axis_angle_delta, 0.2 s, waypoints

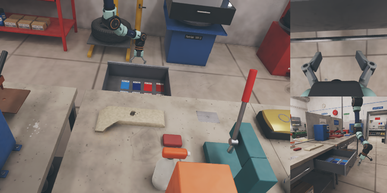R 161 191 39, 17 -33 -93, -89 -45 0, 94. Base. Camera 780 -1097 1001, -28 69 -66, 88 46 11

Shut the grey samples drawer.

position: 0.7 -1.4 0.0
base: 0.0 0.0 0.0
